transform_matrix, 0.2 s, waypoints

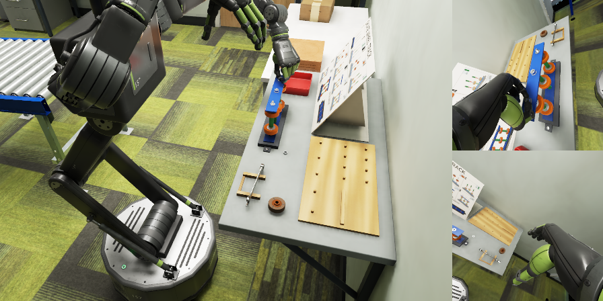R 405 -134 1282, 0 0 -100, 100 0 0, 96, tips 15 -12 123, 21 106 124, 4 106 125, -13 107 122, -28 104 102. L 461 284 943, 0 0 -100, -57 82 1, 1, tips 17 -34 106, 18 -57 107, 6 -44 63, -10 -42 57, -22 -41 52. Base. Camera 595 -816 1599, -22 71 -67, 96 27 -3
right matrix: 0.001 1.000 -0.002 0.405 1.000 -0.001 0.000 -0.134 0.000 -0.002 -1.000 1.282; gripper: 0.096; thumb: 0.015 -0.012 0.123; index: 0.021 0.106 0.124; middle: 0.004 0.106 0.125; ring: -0.013 0.107 0.122; little: -0.028 0.104 0.102
left matrix: -0.821 -0.571 -0.003 0.461 -0.571 0.821 0.005 0.284 0.000 0.006 -1.000 0.943; gripper: 0.001; thumb: 0.017 -0.034 0.106; index: 0.018 -0.057 0.107; middle: 0.006 -0.044 0.063; ring: -0.010 -0.042 0.057; little: -0.022 -0.041 0.052
base: 0.000 0.000 0.000

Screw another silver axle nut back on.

left matrix: -0.972 -0.234 -0.003 0.461 -0.235 0.972 0.003 0.282 0.002 0.004 -1.000 0.942; gripper: 0.000; thumb: 0.018 -0.041 0.103; index: 0.020 -0.051 0.104; little: -0.021 -0.041 0.051
